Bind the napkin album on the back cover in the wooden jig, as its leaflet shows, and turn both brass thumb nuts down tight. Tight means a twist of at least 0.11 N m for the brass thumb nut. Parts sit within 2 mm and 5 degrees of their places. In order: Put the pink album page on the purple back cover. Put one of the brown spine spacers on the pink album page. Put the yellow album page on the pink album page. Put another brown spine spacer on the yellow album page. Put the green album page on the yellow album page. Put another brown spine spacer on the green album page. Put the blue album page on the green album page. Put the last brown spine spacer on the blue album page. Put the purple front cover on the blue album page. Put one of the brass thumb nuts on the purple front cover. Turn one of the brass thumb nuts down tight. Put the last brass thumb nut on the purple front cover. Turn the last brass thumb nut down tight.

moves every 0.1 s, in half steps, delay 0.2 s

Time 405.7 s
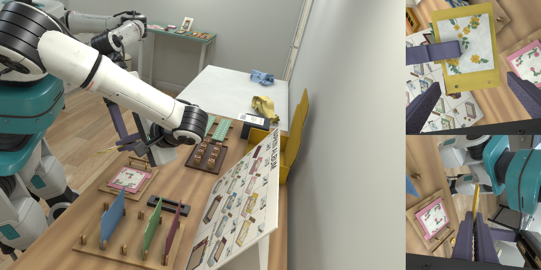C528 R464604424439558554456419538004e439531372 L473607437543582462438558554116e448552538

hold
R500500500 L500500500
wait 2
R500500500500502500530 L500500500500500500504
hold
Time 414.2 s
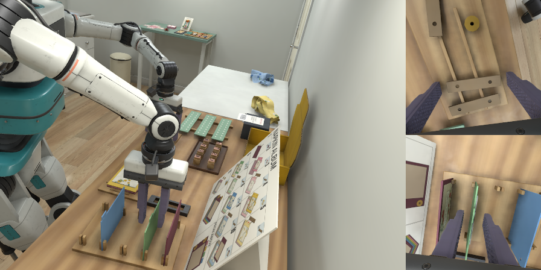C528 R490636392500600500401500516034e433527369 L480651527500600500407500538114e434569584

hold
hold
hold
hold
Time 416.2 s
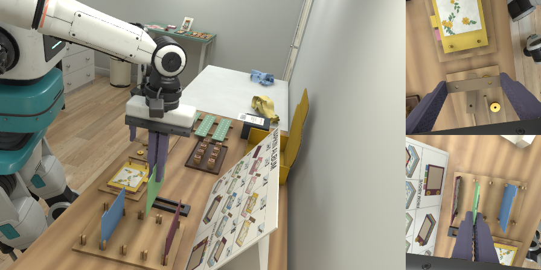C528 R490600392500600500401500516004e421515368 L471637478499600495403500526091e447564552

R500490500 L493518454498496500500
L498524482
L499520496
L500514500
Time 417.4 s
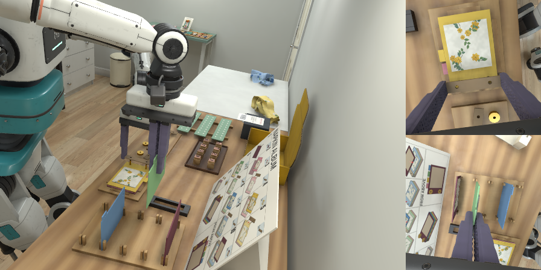C528 R490597392500600500401500516004e421514369 L469644466499600494403500523091e447569542

hold
hold
hold
L500500502501500506500
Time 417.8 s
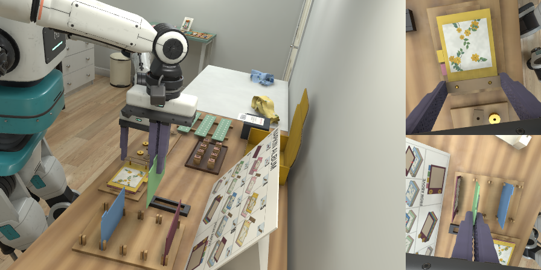C528 R490597392500600500401500516004e421514369 L469645466499600494403500523091e447569542

L502502501503500512500
L502508500502500510500
L500514500
L500516500502500493500
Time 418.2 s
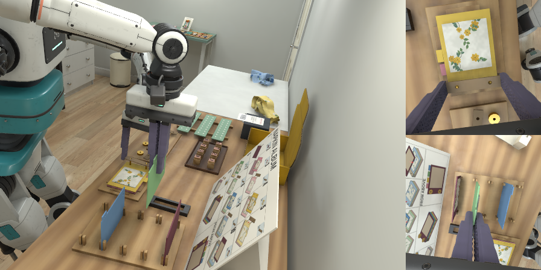C528 R490597392500600500401500516004e421514368 L469646466492600496403494523091e447570539

L500516500507500488500
L500512500508500490500
L500508498504500493520
L500508498
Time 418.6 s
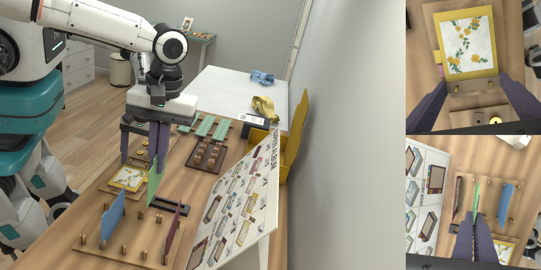C528 R490597392500600500401500516004e421514369 L469649466499600499403499523091e447571538

hold
L496508501
hold
hold
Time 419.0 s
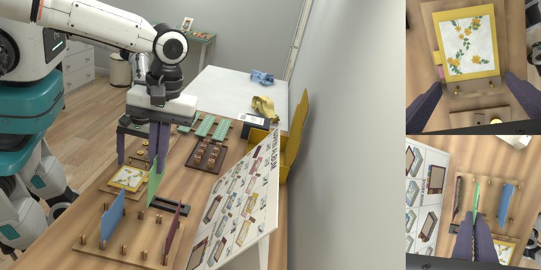C528 R490597392500600500401500516004e421514369 L469650466500600500403500523111e447571537

hold
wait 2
R495500505501502504500 L500484498e502484500
R491502513504506509500 L498464499
R481506523508510517500 L498436499500502498500
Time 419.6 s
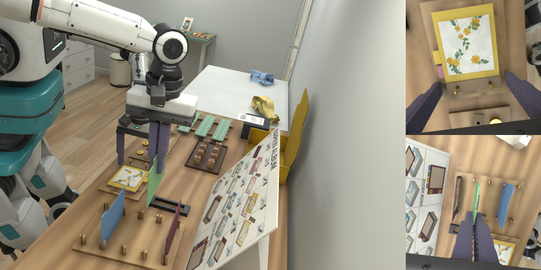C528 R490597392500600500401500516004e421514369 L468650466500600500403500523111e447570538

R471510532513514526500 L499412494499506494504
R460514545517522537500 L499398480492514485500
R450518556521526544500 L495396462487522474500e500440516
R444518565525530550500 L492396451483528465500e498438515
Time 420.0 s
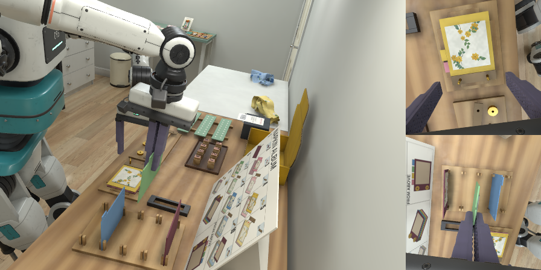C528 R485598398484598509405482525004e427516372 L468634465504600498404504527111e448560540

R441518570526532553500 L490394443480532462500
R445514567525530551500 L491396440480534460500
R453508561522528548500 L493402440480534462500
R461506549518524539500 L498432443482530467500
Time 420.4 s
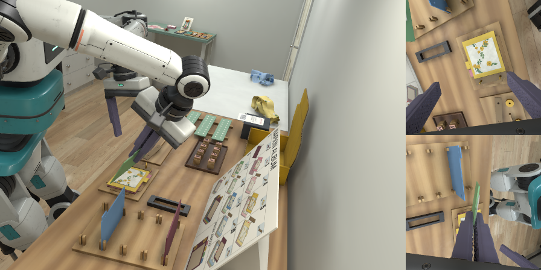C528 R472602413453582533427443537004e436524374 L466610454529594481417534544115e447548542

R470506538515518529500 L510464448485522475500
R480504526511512520500 L515496461492512485500
R487504515505508513500 L515516476
R496502507503504505500 L508516490
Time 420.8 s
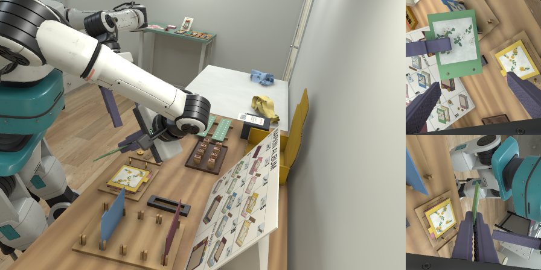C528 R465604423440561551452421538004e439530373 L467597442543582463438557553115e447546541

hold
hold
hold
L505510497
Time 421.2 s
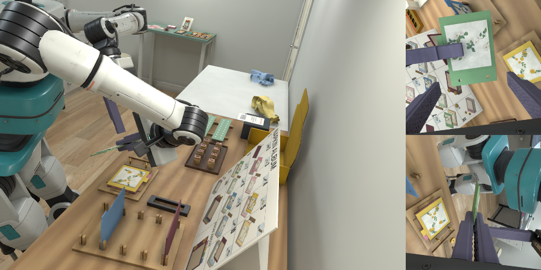C528 R464604424439558554456418538004e440531373 L468600440544582462438558554115e447547540

L511518493500502500500
L514526490
L517528487
L516524488
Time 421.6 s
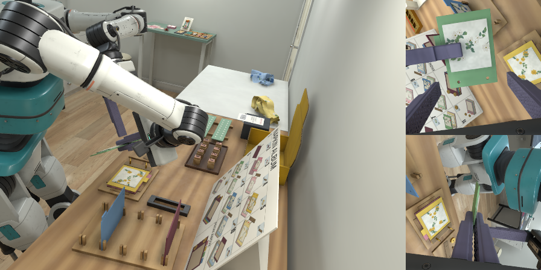C528 R464604424439558554456418538004e440531373 L470603438543582462439558554115e447549539

L512520491
L507510496
hold
hold
